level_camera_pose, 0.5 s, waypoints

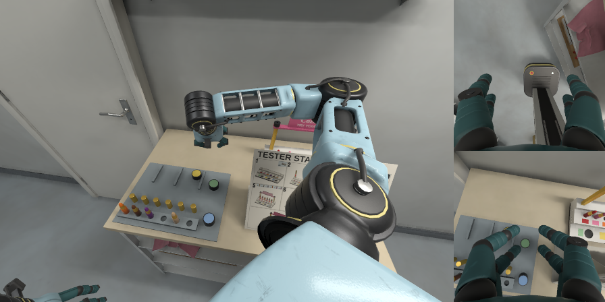R -48 405 462, 5 85 53, 100 -6 0, 28, tips 19 -22 131, 19 22 131, -19 22 131, -19 -22 131. L -350 547 13, 0 100 0, 64 0 77, 112, tips 19 66 131, 19 -66 131, -19 -66 131, -19 66 131. Base. Head -50 45. Camera 666, 0 70 71, 100 0 0
R488601366505585553600494500028t500500500i500500500m500500500r500500500 L412637253500600500564500577112t500500500i500500500m500500500r500500500 B500500500 E500500

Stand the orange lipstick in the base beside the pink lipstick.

R437614346475586544584497554028i500501500m500501500
